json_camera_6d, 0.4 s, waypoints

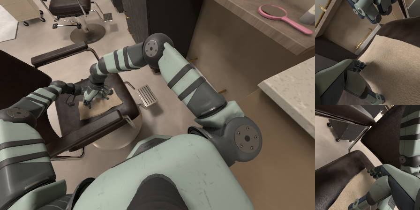R -330 -14 585, -1 43 90, -86 46 -23, 81, tips 13 -12 102, 18 89 104, 3 90 104, -11 91 102. L -409 -51 709, 0 42 91, -86 47 -22, 81, tips 13 5 103, 17 -89 102, 4 -93 101, -11 -94 100. Camera 631, 0 -43 -90
{"right": {"position": [-0.330, -0.014, 0.585], "rotation": [0.510, 0.777, -0.369, -0.860, 0.455, -0.230], "gripper": 0.081, "thumb": [0.013, -0.012, 0.102], "index": [0.018, 0.089, 0.104], "middle": [0.003, 0.090, 0.104], "ring": [-0.011, 0.091, 0.102]}, "left": {"position": [-0.409, -0.051, 0.709], "rotation": [0.518, 0.776, -0.359, -0.855, 0.470, -0.218], "gripper": 0.081, "thumb": [0.013, 0.005, 0.103], "index": [0.017, -0.089, 0.102], "middle": [0.004, -0.093, 0.101], "ring": [-0.011, -0.094, 0.100]}}

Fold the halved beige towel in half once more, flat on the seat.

{"right": {"position": [-0.330, -0.014, 0.585], "rotation": [0.510, 0.777, -0.369, -0.860, 0.455, -0.230], "gripper": 0.081, "thumb": [0.013, -0.012, 0.103], "index": [0.018, 0.090, 0.104], "middle": [0.003, 0.090, 0.105], "ring": [-0.010, 0.091, 0.102]}, "left": {"position": [-0.407, -0.049, 0.710], "rotation": [0.518, 0.775, -0.363, -0.855, 0.473, -0.212], "gripper": 0.057, "thumb": [0.013, -0.012, 0.107], "index": [0.017, -0.077, 0.107], "middle": [0.004, -0.084, 0.106], "ring": [-0.011, -0.086, 0.102]}}
